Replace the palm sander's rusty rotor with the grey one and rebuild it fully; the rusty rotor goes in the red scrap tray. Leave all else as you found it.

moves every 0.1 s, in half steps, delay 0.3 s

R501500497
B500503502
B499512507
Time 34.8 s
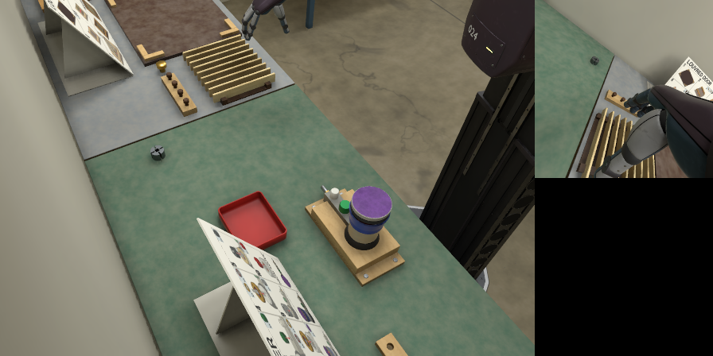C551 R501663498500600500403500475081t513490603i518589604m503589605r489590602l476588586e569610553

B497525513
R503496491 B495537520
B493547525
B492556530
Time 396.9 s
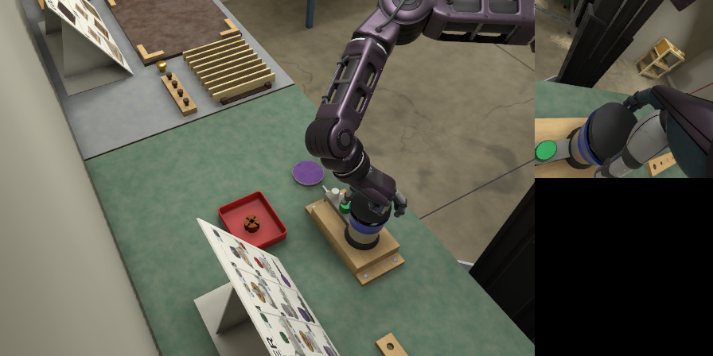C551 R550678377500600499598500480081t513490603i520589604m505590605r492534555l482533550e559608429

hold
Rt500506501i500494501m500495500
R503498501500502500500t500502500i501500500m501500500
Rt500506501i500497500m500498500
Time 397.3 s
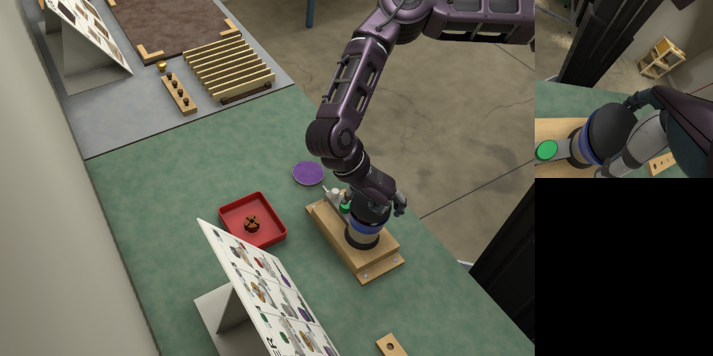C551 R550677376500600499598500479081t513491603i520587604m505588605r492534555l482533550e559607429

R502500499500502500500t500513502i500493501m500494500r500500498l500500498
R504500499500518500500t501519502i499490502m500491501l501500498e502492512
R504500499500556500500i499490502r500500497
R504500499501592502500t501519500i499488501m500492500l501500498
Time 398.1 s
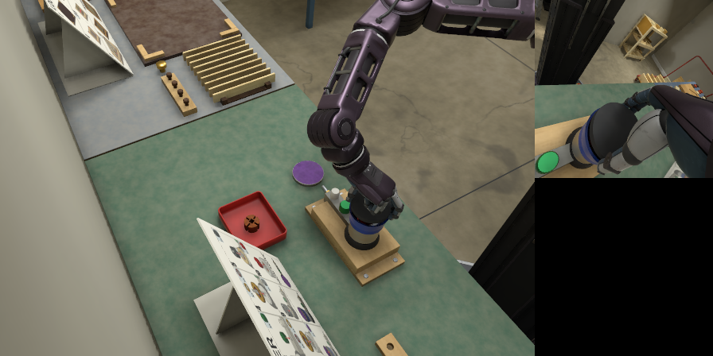C551 R550677377499600500586500450071t513498605i521582606m506582606r492534552l483533548e561606436

R504498499498590501500t502510501i498494501m499497500r500500498l500500498e522482543
R501500497500574500500t502507501i499495501m500498500r500501498l500501498
R501500497500566500500t502506501i500496501m500499500l500501499e509480514
R503500497500566500500t502506501l500501500e509498516
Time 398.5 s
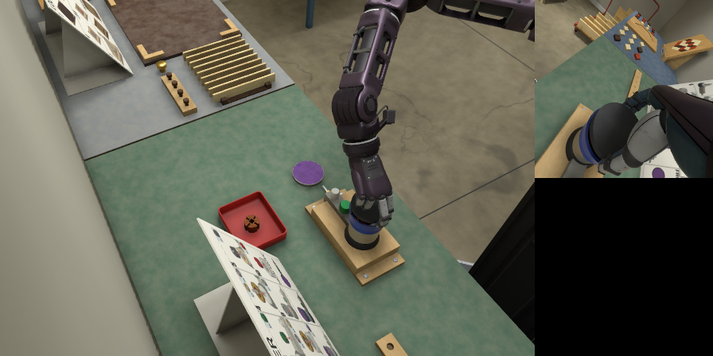C551 R550678377499600501529501404071t512498605i520582605m505582605r492534550l482533545e566604451

R505500496500566500500t501507501i499495501r499501500e514534529
R503500497500566500500t502511501i499494501m500497500
R501500497500576500500t503512501i499494501r499501499l500501499
R499500498501592502500t504512501i499493501m501496500r500501499e501550497
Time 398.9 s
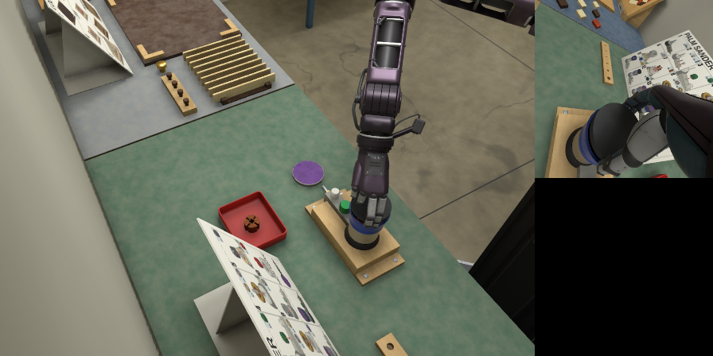C551 R550678377500600501483500401072t513497605i520582605m505582605r492535548l482534544e569601455

R499498498501608502500t504511501
R499498498501616502500t503508501i500495500m500497500e473532450
R501498496500612500500t502506501m500498500e463514424
R502498493500596500500t502505501i500496501m500499500r500500501l500499501e458476408
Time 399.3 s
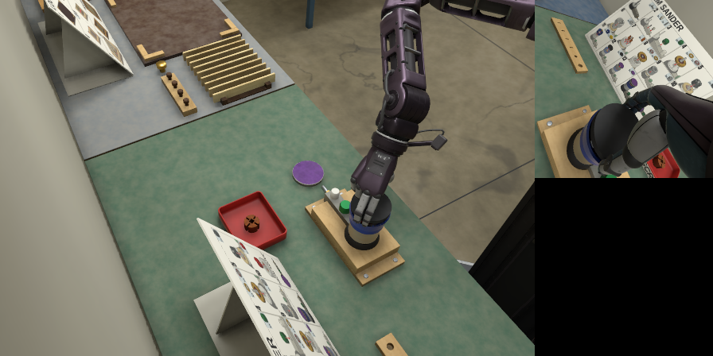C551 R550678377500600500432501426071t512498604i519582605m505582605r491536547l482535543e570612456

R503500495502580499500t502504501i499497501r500499502l500499502
R499498498504572501500t502503501m500500501r500499503l501499503
R499498503504586501500t503505501i499496501m500498501e477382356
R497498505504602501500t503510501i499493501m500495500e494392342
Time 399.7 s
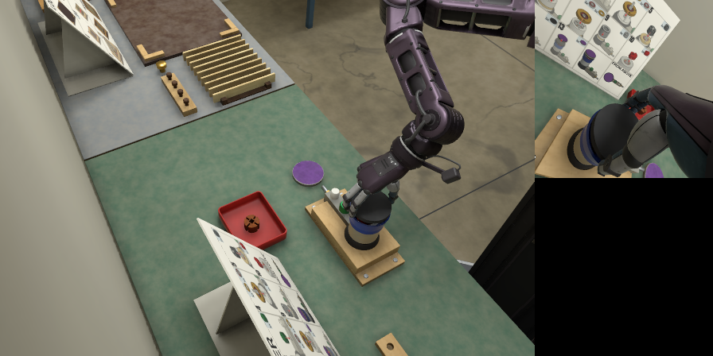C551 R551678376501600499402501479072t512497604i520582605m505582605r492536548l482535543e564612446

R499496504504614501500t502515501i499490501m500492500r500500499l500500499e507422357
R501496502504612501500i499491501e516446379
R501498502503580501500t500505501i500497501m500498501e516466417
R502498499503532501500t499499500i500502500m500502500r500500501l500500501
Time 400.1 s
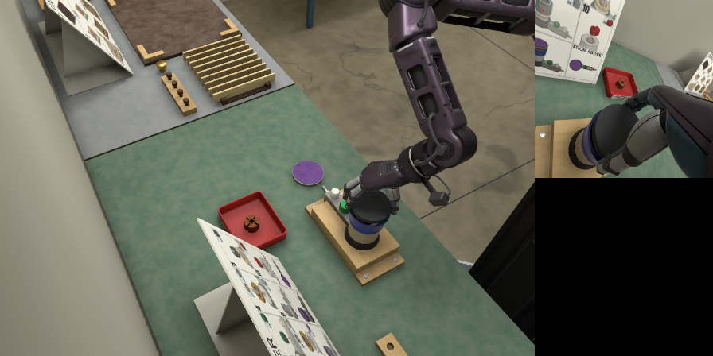C551 R550678376501600499409501541071t514498605i519582605m505582605r492535551l482534546e560590415

R503498501502472499500t500497500i500504500m500504500
R503498501502422499500t500496500m500506500
R503498501500394500500t499494499i500506499m500505500r500500502l500500501e497492562
R504500501500384500500t498494499r500499503l501499502e494508592
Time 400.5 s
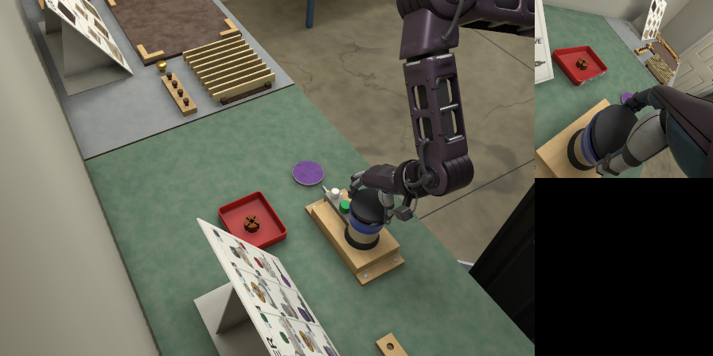C551 R550678376500600500433500574074t514496605i520583606m505583606r492535550l482534545e562585405

R504500499500384500500m500502499l501499503e495524617
R504500499500384500500t499499500r500499503e503534635
R504498499500386500500r500500502e515538640
R504498499498384501500l500500501
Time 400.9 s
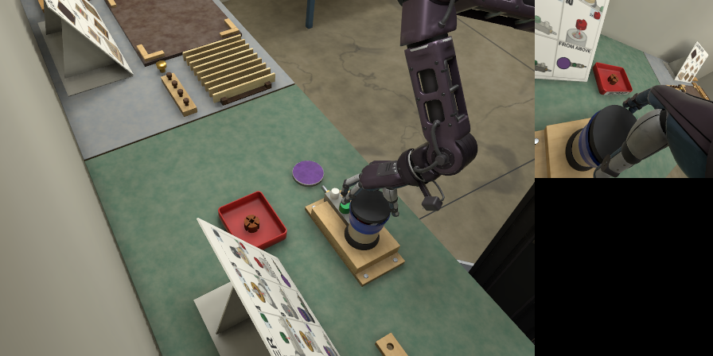C551 R550678377501600500403501526081t513490603i520588605m505588606r492535552l482534547e562585415

R502498499498386501500
R502498499500392500500l500500501
R502498499498408501500
R499498498498432501500
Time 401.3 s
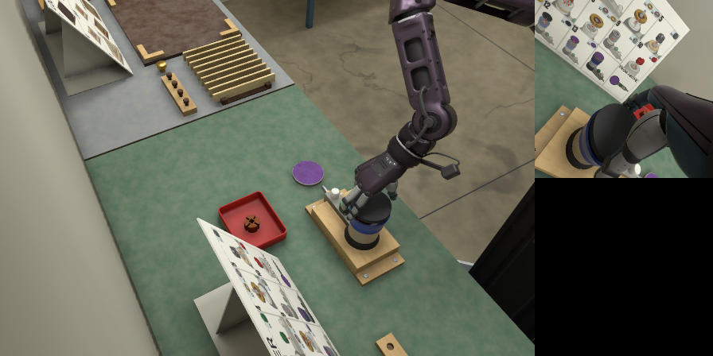C551 R550678377501600501412501452081t513489603i520588605m505590605r492534555l482533549e564590439

R499498498498448501500
R501498497500454500500
R501498497500454500500
R499500498500454500500e500518506
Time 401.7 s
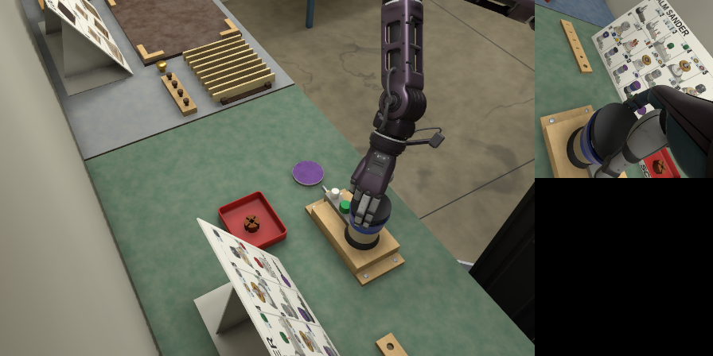C551 R550678377500600501455501410081t512489603i520588605m505590605r492534555l482533550e567593450

R501500497498452501500
R504500499498450501500e503562522
R504498499498446501500e504560520
R504500499500442500500
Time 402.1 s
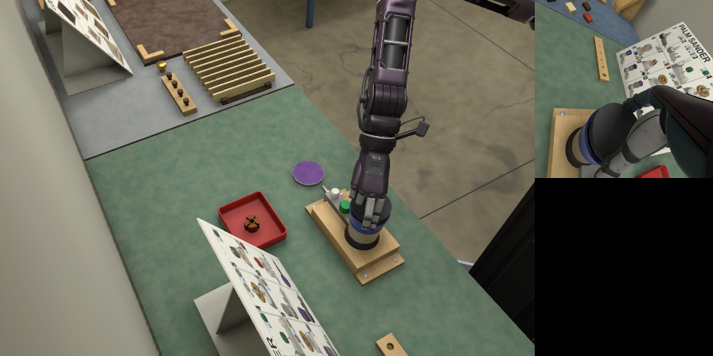C551 R550678377500600501484501401081t512489603i520588605m505590605r492534555l482533550e567593450

R503500497500422500500
R503496497500400500500
R503498497499388498500
R503500497500386500500t500507501i500495500m500494500e469514416
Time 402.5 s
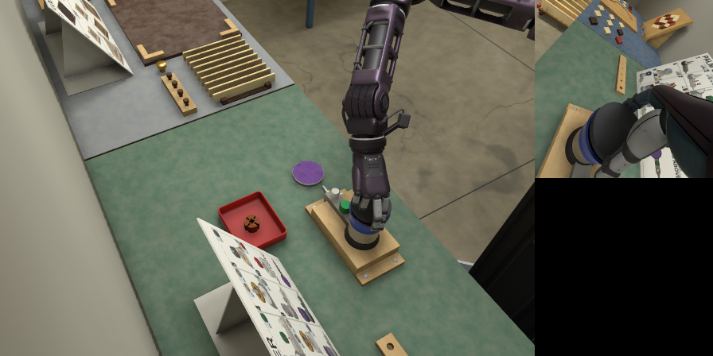C551 R550678377499600500518501402081t512489603i520588605m505590605r492534555l482533550e567604453

R501500497500386500500
R502500499500394500500t500506501i500496500m500494500e476486407
R503502501503432501500t500500501i501503499m500499500
R501500502503480501500t500507503i501500500m500497501r500500499l500500499
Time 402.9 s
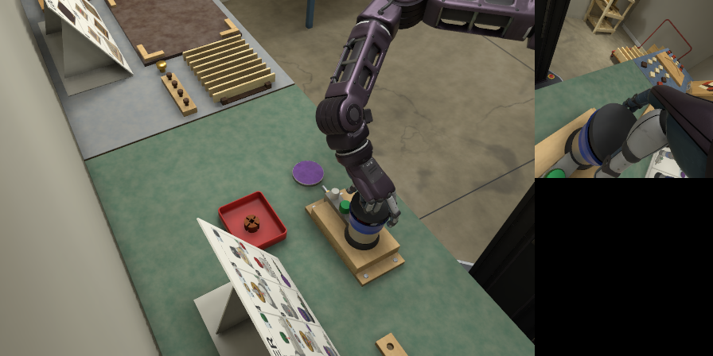C551 R550678377500600499582500443081t512492604i519584606m505586605r492534555l482533550e561609437

R501500502503540501500t500515504i500496501m500494501r500500497l500500498
R501500502501584502500t499517503i500493502m500492501
R503500501501610502500t501516502i499492502l501500498
R503500501500618500500t503516502i499490501m500492499r500500498l501501498
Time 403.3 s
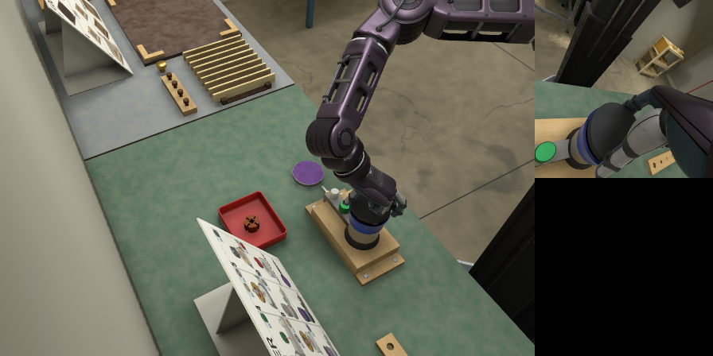C551 R550678376500600499597500477077t513494604i519584606m505583605r492534555l482533550e559608429

R502502499500618500500t504515502r500500498
R504500499500612500500r500500498l500500498
R504498499498596501500m500492500r500500498l500500498
R504498499498576501500e513456521
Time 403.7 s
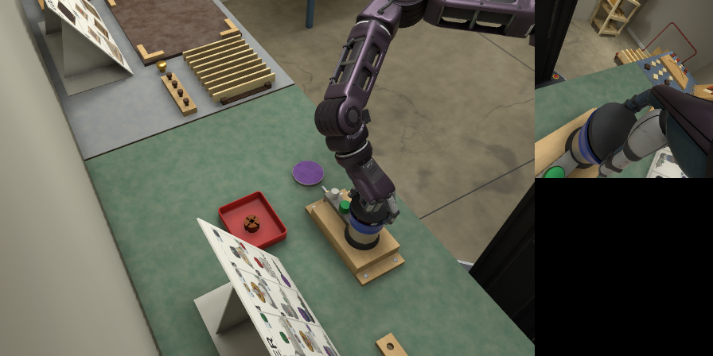C551 R550678377499600501566501425072t510498605i520583606m505581606r492534552l483533547e563607444

R504500499498564501500t503515502r500500498l500500498e506456506
R506500498500562500500e507472510
R508500498500560500500e511514522
R507500496500562500500r500501499l500501499e513544527
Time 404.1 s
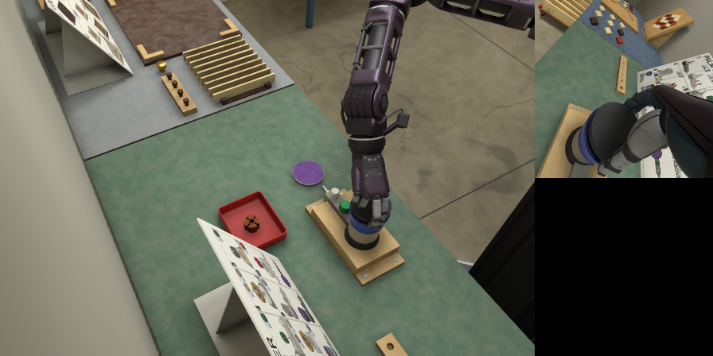C551 R550678377500600501509501400071t512497605i520582606m505580605r492534550l482533545e568603453

R505500496498564501500
R503500497499576503500
R503500497501594502500
R503500495501610502500t504515502r499501499l500501500
